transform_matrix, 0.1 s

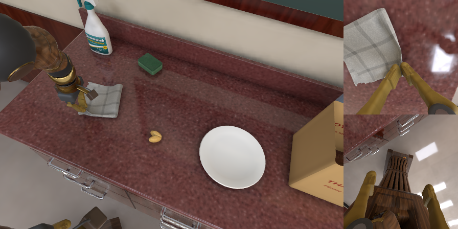R 298 19 1143, 0 -1 -100, 0 -100 1, 100. L 349 485 928, 1 -1 -100, -51 -86 0, 1. Camera 443 -20 1574, 25 47 -85, 92 -39 6
right matrix: 1.000 0.000 0.001 0.298 0.000 -1.000 -0.007 0.019 0.001 0.007 -1.000 1.143; gripper: 0.100
left matrix: 0.859 -0.511 0.014 0.349 -0.511 -0.859 -0.008 0.485 0.016 0.000 -1.000 0.928; gripper: 0.001

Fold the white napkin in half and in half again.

right matrix: 1.000 0.000 0.001 0.299 0.000 -1.000 -0.005 0.019 0.001 0.005 -1.000 1.143
left matrix: 0.849 -0.511 -0.134 0.360 -0.505 -0.859 0.078 0.480 -0.155 0.002 -0.988 0.933; gripper: 0.000
